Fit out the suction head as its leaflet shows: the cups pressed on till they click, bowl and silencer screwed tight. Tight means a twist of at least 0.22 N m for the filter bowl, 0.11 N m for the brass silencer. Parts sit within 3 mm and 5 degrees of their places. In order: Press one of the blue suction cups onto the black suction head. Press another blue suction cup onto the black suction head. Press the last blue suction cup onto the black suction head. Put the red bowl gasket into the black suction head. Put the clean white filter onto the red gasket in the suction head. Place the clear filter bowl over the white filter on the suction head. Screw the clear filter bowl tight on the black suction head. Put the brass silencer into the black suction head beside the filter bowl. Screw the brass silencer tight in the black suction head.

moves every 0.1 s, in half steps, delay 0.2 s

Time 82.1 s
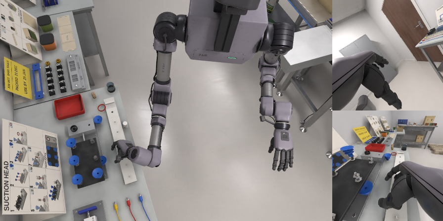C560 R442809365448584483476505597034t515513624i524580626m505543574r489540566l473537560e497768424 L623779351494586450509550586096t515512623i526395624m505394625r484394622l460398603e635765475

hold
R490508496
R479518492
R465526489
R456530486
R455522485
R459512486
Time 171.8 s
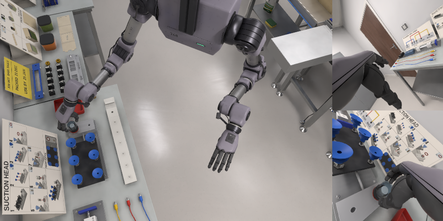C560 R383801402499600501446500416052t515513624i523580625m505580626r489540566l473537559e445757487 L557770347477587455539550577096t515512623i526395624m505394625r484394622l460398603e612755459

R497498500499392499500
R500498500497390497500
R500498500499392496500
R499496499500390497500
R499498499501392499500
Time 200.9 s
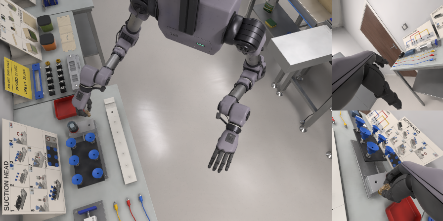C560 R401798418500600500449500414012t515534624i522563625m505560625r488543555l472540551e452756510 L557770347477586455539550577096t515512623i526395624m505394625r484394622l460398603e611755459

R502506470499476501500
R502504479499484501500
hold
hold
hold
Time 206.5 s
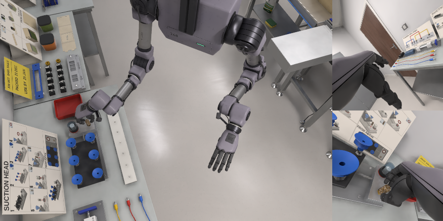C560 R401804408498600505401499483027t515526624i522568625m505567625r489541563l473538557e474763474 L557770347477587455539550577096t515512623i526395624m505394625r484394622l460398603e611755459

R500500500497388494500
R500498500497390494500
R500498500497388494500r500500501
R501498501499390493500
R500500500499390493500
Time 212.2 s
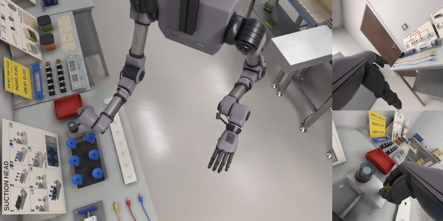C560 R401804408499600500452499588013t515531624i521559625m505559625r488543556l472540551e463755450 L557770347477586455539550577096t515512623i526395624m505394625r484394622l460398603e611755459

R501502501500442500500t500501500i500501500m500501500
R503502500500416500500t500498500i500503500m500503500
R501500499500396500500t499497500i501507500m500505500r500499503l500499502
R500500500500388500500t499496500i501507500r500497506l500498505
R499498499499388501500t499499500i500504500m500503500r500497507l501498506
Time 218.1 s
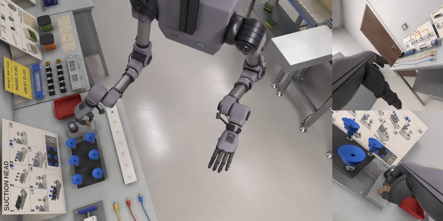C560 R401804408501600499404501473012t514531624i521559626m505558625r488542556l472540552e471764482 L557770347477586455539550577096t515512623i526395624m505394625r484394622l460398603e611755459

R500502500503610500500
R500502500503606500500
R500502500503596500500t505526490r500501500l500501499
R501502501503576500500
R500500500501546499500
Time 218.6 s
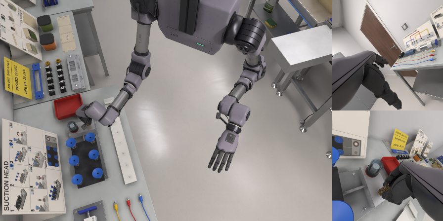C560 R401804408500600499423501564012t513531624i521558625m505558625r488542556l472540552e468759458 L557770347477586455539550577096t515512623i526395624m505394625r484394622l460398603e611755459

R500500500501518499500
hold
hold
Rt504519493i499489496m500492496
Rt501507498i500496499m500497499
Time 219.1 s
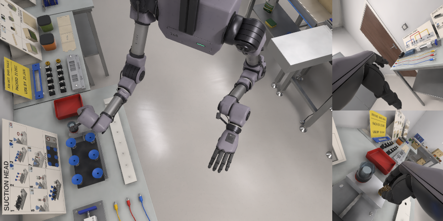C560 R401804408500600500451500587012t514531624i521559626m505558625r488543556l472541551e463755451 L557770347477586455539550577096t515512623i526395624m505394625r484394622l460398603e611755459

R500502500500502500500t500499500i500501500m500501500
R501502499500498500500
R501502499500472500500i500501500m500501500
R501502499500442500500t500499500m500501500
R500502500500414500500t500497500i500502500m500503500
R500500500500398500500t500494500i501507499m500507499r500499503l500499502
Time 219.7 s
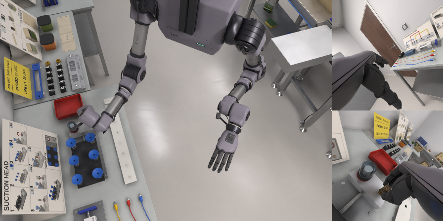C560 R401804408500600500440500580017t514529624i522561626m505560626r488543556l472541551e464756452 L557770347477586455539550577096t515512623i526395624m505394625r484394622l460398603e611755459

R500500500500392500500t501497500i501507499m500507499r500499505l500499504
R500500500499390501500t501500500i500504500m500504500r500499505l500499504
R500500500497390500500t501502500r500499505l500499505
R500498500497390500500r500499504l500499504
R500498500497390500500r500499504l500499504
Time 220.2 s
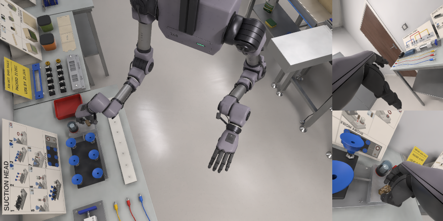C560 R401804408500600501400500503027t514525624i522568625m505568625r488542561l472539555e473763471 L557770347477587455539550577096t515512623i526395624m505394625r484394622l460398603e611755459

R500500500499390499500l500499502
R500500500499388499500
R500498500499390499500
R500498500499390499500
R500498500497390497500
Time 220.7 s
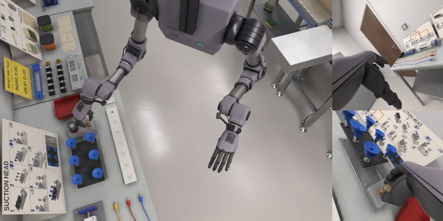C560 R401805408500600501441501419026t515526624i522567626m505567625r489541566l473538559e462762493 L557770347477587455539550577096t515512623i526395624m505394625r484394622l460398603e612755459

R499498501499390496500
R499498501499390496500
R500498500500390497500
R500498500500388497500
R500498500500388497500
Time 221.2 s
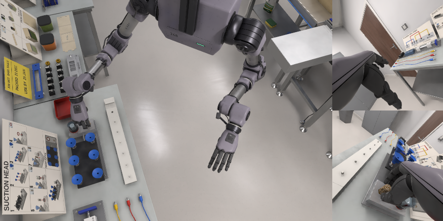C560 R401805408499600501534501406026t515526624i522567626m505567625r489541566l473538559e439753497 L557770347477586455539550577096t515512623i526395624m505394625r484394622l460398603e611755459

R499496499500392497500
R501496499502406496500
R503498500503424497500
R501498501503454497500
hold
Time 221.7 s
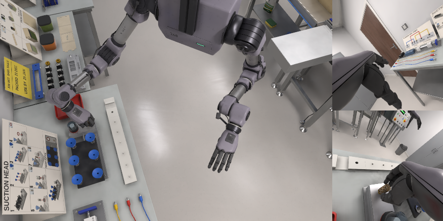C560 R401804408500600499595500469026t515526624i522567626m505567625r489541566l473538559e432748472 L557770347477586455538550577096t515512623i526395624m505394625r484394622l460398603e611755459

hold
hold
Rt500502500i500497500m500498500
Rt500505500i499494500m500495500
Ri499494500
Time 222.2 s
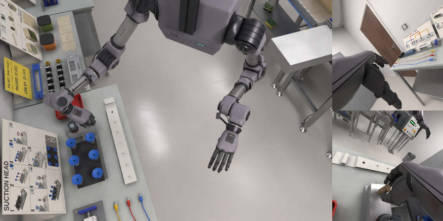C560 R401804408500600500598500482026t515526624i522567626m505567625r489541566l473538559e432747465 L557770347477586455539550577096t515512623i526395624m505394625r484394622l460398603e611755459

R500500500500502500500t500504500i499494500m500495500
Rt500499500i499493500m500495500
Ri500498499m500495500
Rm500495500
R497500500501502501500t501506499i499493498m500498499
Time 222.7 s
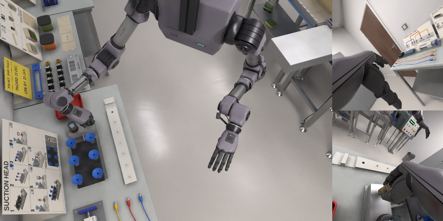C560 R401804408501600500598499481016t514529625i522560627m505560625r489541566l473538559e432747465 L557770347477586455539550577096t515512623i526395624m505394625r484394622l460398603e611755459

Rt502516496i499489497m500495497r500500498l500500498
R499500501500506500500t502522493i499485496m500492495r500500497
R499500501500526500500t502523492i499485495m500490495l500500497
R499500499500552500500t502518494i499487495m500493496r500500497
R499500499499580501500t503520493i499485495m500492496r500500497l500500498
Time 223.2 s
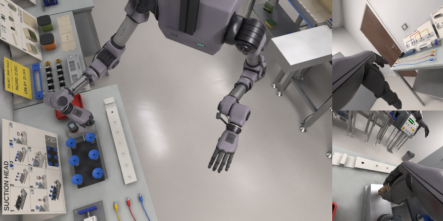C560 R401804408500600501597500477013t514531624i522559626m505558625r489541564l473538557e432747466 L557770347477586455539550577096t515512623i526395624m505394625r484394622l460398603e611755459

R499500499499600501500t504523492i499484494m500491495l500500498
R499500501499610501500t504525491i499483494m500490496r500500497l500500498
R500500500499612501500m500490495l500501498
R500500500499610501500r500501497l500501498
R500502500497612500500l500501498
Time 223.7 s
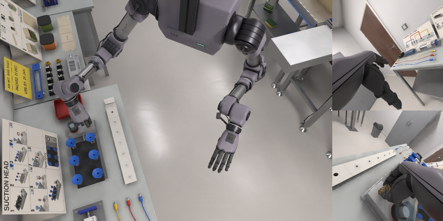C560 R401804408500600501553501415012t514531624i521559626m505558625r489541559l473538554e434751488 L557770347477587455539550577096t515512623i526395624m505394625r484394622l460398603e612755459

R500502500497612500500
R500500500499610501500t505525490r500501499l500501499
R500500500500608503500
R500500500501612501500
R500500500501610501500
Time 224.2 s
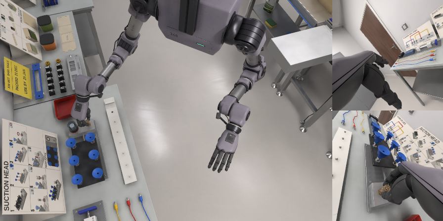C560 R401804408501600500459501409012t514531624i521559626m505558624r488542557l472540551e451758499 L557770347477586455539550577096t515512623i526395624m505394625r484394622l460398603e611755459

R500500500501610501500
R500500500501612501500
R500500500501610501500
R500500500501610501500
R500500500503610500500
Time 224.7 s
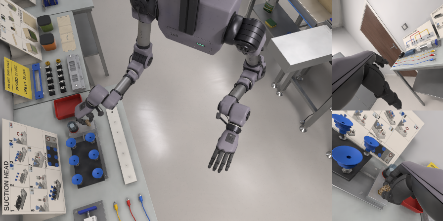C560 R401804408501600499402501483012t514531624i521559626m505558624r488542556l472540551e471764482 L557770347477586455538550577096t515512623i526395624m505394625r484394622l460398603e611755459

R499500499503612500500
R499500499503608500500
R500500500503594500500
R500500500503578500500
R500500500500548500500
